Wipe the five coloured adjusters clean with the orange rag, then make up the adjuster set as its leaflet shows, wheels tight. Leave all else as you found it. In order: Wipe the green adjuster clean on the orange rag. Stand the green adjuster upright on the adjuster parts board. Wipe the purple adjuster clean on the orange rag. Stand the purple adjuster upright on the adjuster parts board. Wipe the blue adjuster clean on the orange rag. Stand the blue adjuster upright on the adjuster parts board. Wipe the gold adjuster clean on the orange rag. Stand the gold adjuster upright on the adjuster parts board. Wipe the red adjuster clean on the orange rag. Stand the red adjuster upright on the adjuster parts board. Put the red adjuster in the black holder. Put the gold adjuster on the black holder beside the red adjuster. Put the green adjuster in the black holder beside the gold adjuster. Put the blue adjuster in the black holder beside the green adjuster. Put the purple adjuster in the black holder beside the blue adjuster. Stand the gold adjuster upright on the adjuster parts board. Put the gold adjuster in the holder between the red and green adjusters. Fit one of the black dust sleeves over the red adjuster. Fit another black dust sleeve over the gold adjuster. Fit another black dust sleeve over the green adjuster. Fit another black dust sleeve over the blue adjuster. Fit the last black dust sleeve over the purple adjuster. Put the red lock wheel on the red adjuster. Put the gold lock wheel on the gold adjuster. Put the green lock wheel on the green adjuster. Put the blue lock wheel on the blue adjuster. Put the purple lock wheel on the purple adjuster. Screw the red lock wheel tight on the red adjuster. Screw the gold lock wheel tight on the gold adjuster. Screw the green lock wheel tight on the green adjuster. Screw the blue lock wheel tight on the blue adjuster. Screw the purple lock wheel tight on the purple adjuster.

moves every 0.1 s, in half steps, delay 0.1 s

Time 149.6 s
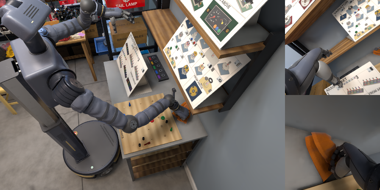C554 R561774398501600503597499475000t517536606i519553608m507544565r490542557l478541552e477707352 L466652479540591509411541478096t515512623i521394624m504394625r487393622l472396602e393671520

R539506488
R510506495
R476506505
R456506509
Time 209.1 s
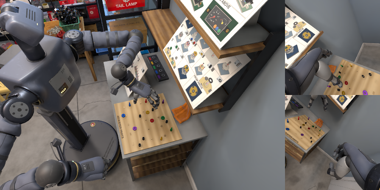C554 R451687290500600500593500538011t517528607i517566608m506543574r490540566l479539560e358665255 L498698374513599492405515528096t515512623i521394624m504394625r487393622l472396602e482659465

L517602575504464512500e492478533
L515594582504464512500e491476537
L513586586504464512500e490476533
L509578584503466510500e490480526
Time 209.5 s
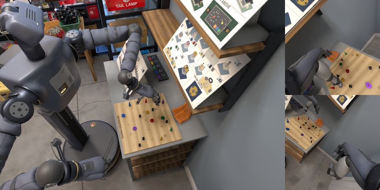C554 R451687290500600500593500538011t517528607i517566608m506543574r490540566l479539560e358665256 L501719391505600497400505502096t515512623i521394624m504394625r487393622l472396602e480654472

L506570583504468508500e490486526
L503558578502472505500e491488524
L501546566502476505500e489486519
L501536556503480503500e494490517
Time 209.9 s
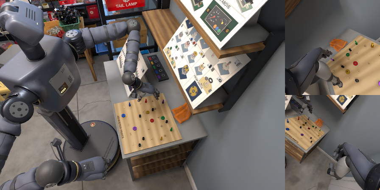C554 R451687290500600500593500538011t517528607i517566608m506543574r490540566l479539560e358665255 L502732407501600499402501481096t515512623i521394624m504394625r487393622l472396602e478652478

L499526542501484503500e495492509
L499516527502490501500
hold
L499502502
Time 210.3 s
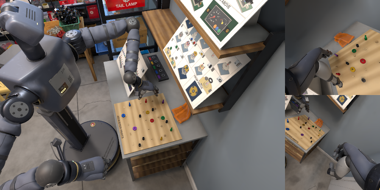C554 R451687290500600500593500538011t517528607i517566608m506543574r490540566l479539560e358665256 L502736414500600500404500473096t515512623i521394624m504394625r487393622l472396602e477651479

L500500500
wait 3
Li501500500r500511501l500502501
Li502500500m501500500r500542494l502524507
Li502500500m502500500r502563467l506554496
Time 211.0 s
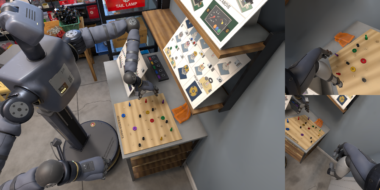C554 R451687290500600500593500538011t517528607i517566608m506543574r490540566l479539560e358665256 L502736414500600500404500474096t515512623i522395624m504394625r487410622l472402605e477651479

Lr503551448l507561468
Ll505539455
Ll501511465
Ll500499484
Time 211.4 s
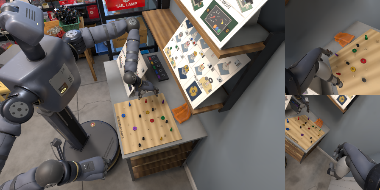C554 R451687290500600500593500538011t517528607i517566608m506543574r490540566l479539560e358665256 L502736414500600500404500474096t515512623i523394624m506394625r490460571l479462566e477651479

Lt500499500i501502501m500501500r500499495l500499494
Lt500491501i501512501m500509500l501500497
L500500500500498500500t500489501i500514501m500512500
L499504504500494500500t500485501i500512500m500512500r500500499
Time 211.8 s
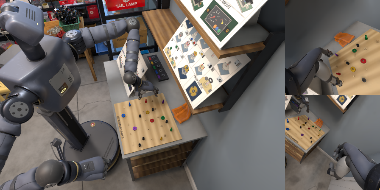C554 R451687290500600500593500538011t517528607i517566608m506543574r490540566l479539560e358665256 L502736414500600500404500473086t515505624i524406626m506402625r490459567l479461560e477651479

L497514509500490500500t500488500i500510499m500512500
L494534521500478500500t500487500i500511500m500512500
L492554533500466500500t500486500i500512500m500512500
L490566539500458500500t500487500i500513500m500512500e504538489
